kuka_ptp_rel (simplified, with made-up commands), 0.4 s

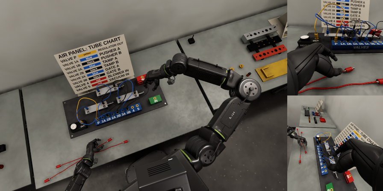R joints 125 77 -115 116 122 -56 6, 433 -219 380, -24 35 -91, 82 57 0, 15, tips 13 20 105, 13 58 105, 6 37 62, -8 34 55, -18 33 50. L joints 18 65 -64 113 8 -10 100, 406 156 58, 1 -70 -71, -100 3 -3, 14, tips 13 -21 104, 13 -58 105, 5 -37 62, -9 -34 55, -18 -33 50. Torso joints 848. Base. Camera 157 -1 1220, 29 -19 -94, -56 -83 -1

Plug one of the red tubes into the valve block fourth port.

R: GRIP(14.3)
L: PTP_REL {A1 -2.68, A2 -8.57, A3 1.23, A4 -2.89, A5 -3.43, A6 -4.24, A7 -1.67}
L: GRIP(14.1)
